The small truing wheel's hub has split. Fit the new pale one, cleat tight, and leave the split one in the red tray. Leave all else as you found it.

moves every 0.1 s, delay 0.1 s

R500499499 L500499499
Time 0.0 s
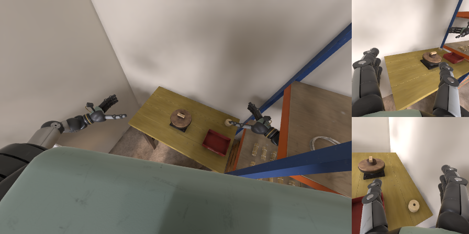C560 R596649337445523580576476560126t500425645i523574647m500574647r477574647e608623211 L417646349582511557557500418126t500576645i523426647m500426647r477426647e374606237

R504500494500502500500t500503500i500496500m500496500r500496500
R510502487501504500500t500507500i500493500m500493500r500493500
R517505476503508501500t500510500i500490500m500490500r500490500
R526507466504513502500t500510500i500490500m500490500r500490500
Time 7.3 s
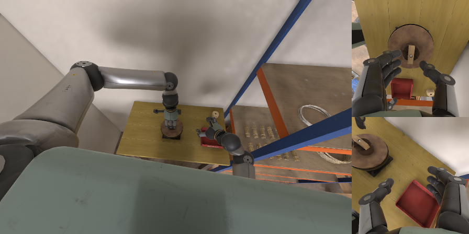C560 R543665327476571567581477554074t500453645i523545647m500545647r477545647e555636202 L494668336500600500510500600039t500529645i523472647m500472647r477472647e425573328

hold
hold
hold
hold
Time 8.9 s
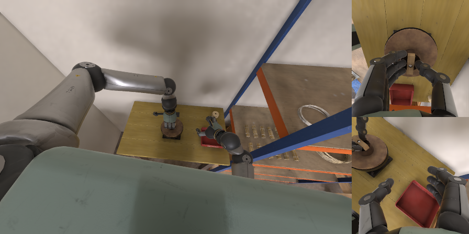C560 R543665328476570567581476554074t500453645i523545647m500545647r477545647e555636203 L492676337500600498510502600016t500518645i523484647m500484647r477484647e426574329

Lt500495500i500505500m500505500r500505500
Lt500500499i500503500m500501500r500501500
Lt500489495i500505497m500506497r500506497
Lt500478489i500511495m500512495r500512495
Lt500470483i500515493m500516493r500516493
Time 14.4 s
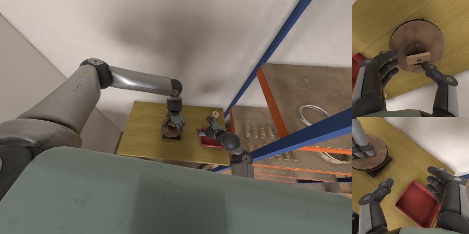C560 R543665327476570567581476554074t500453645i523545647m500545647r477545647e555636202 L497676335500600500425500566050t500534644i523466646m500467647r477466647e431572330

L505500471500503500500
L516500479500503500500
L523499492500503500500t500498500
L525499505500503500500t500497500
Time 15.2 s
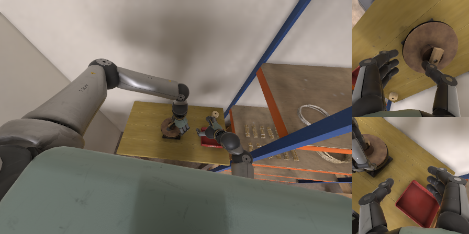C560 R543665328476570567581476554074t500453645i523545647m500545647r477545647e554637203 L505675331499600500432500573049t500534645i523466646m500467647r477466647e439572331

L474499507500503499500
L471500493501503500500t500504500
L477500480501503501500
L488499472500503500500t500503500e492498499
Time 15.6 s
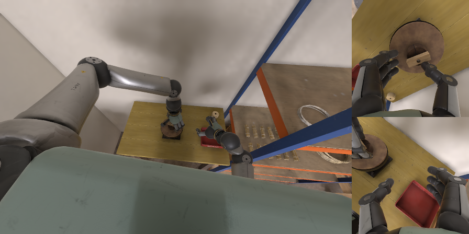C560 R543665327476571567581476554074t500453645i523545647m500545647r477545647e555636202 L496675334500600500436500576050t500534645i523466646m500467647r477466647e430571330

L503499473499503500500e504499501
L515499479500504500500t500499500e515505501
L524499491500504500500e522504502
L526499505500503500500t500496500
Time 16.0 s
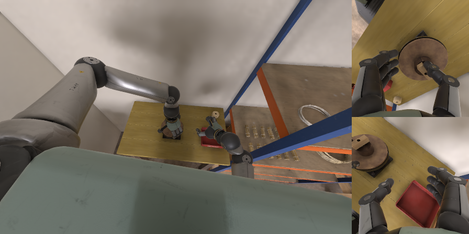C560 R543665328476570567581476554074t500453645i523545647m500545647r477545647e555636203 L496675324500600500440500580055t500539645i523466646m500467647r477466647e431571330

L519499518500503500500
L508498526500503500500t500497500
L494499525500503500500
L482499519500504500500t500501500
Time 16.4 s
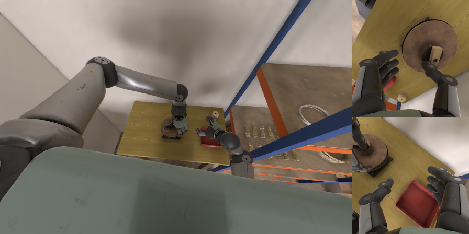C560 R543665328476570567581476554074t500453645i523545647m500545647r477545647e554637203 L504675330500600500443500582049t500533645i523466646m500467647r477466647e438571331

L473500506500504500500t500503500
L471500494501503500500t500504500
L477500487501502500500t500504501
L487499484500502500500t500502500
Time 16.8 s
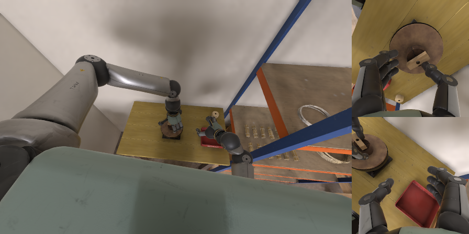C560 R543665327476571567581476554074t500453645i523545647m500545647r477545647e555636202 L495675333500600500448500585050t500535645i523466646m500467647r477466647e430569330

L496499490t500501500
hold
Lt500499500
hold
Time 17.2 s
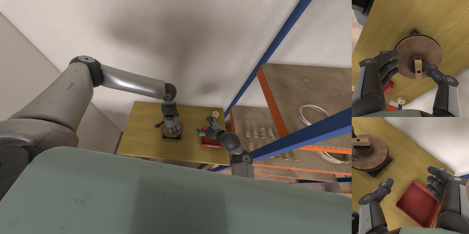C560 R543665328476570567581476554074t500453645i523545647m500545647r477545647e555637203 L492675330500600500450500586052t500536645i523466646m500467647r477466647e427570330

L499499500500499500500t500498500i500502500m500502500r500502500
L501500507498493499500t500495500i500505500m500505500r500505500
L503501515497488497500
L503501516497488497500t500495500i500505500m500505500r500505500
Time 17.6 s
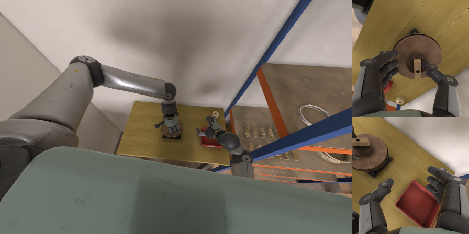C560 R543665328476570567581476554074t500453645i523545647m500545647r477545647e555637203 L492675331500600499446501584049t500535645i523468646m500468647r477467647e427570330

L501501511498491498500t500495500i500505500m500505500r500505500
L501500505499495499500t500495500i500505500m500505500r500505500
Lt500495500i500505500m500505500r500505500
Lt500495500i500505500m500505500r500505500
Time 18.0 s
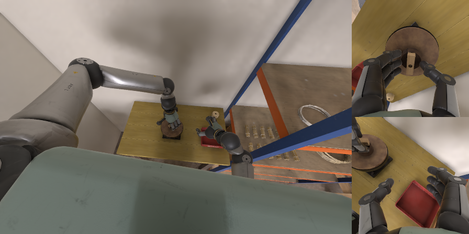C560 R543665328476571567581476554074t500453645i523545647m500545647r477545647e555636202 L493676336504600496435506576037t500529645i523474646m500474647r477473647e426571329

Lt500495500i500505500m500505500r500505500
Lt500495500i500505500m500505500r500505500
L500500500t500495500i500505500m500505500r500505500
Lt500495500i500505500m500505500r500505500
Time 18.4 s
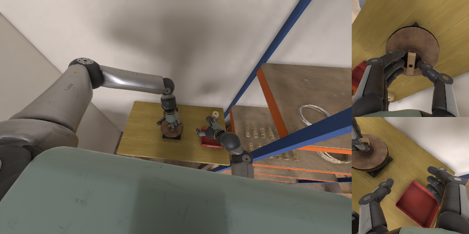C560 R543665328476570567581476554074t500453645i523545647m500545647r477545647e555636203 L493676336504600496435506576026t500524645i523479646m500480647r477479647e426571329

L500499499t500495500i500505500m500505500r500505500
Lt500495500i500505500m500505500r500505500
L500498499t500495500i500505500m500505500r500505500
L500492499t500495500i500505500m500505500r500505500
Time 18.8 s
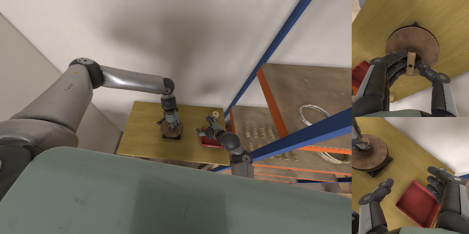C560 R543665328476570567581476554074t500453645i523545647m500545647r477545647e555636203 L493676336504600496435506576015t500518645i523485647m500485647r477485647e426571329

R498499499 L499484500t500501500i500505500m500501500r500505500
R491499500500499500500 L495480504504501499500t500495498i500502499m500503499r500502499e492485501
R481498501500498500500 L488480508508503498500t500490496i500503498m500505498r500504498
R467497503500497500500 L477487517514505497500t500485494i500504497m500506497r500505497
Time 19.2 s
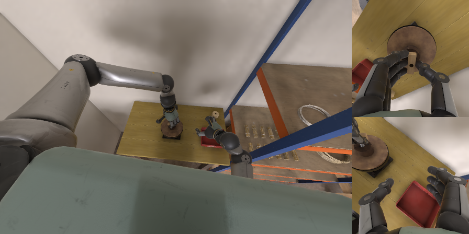C560 R541665328476571567580476554074t500453645i523545647m500545647r477545647e554636203 L492671337505600498435504576013t500519646i523488647m500487647r477488647e423567329

R456496505500495500500 L467497524520507496500i500505497
R450496506500494499500e500503511 L464501528523509495500i500507498m500507498r500506498
R447497506500494499500e505504515 L464502529524509495500m500508497
R449498506500495500500e504505520 L466502528524509496500
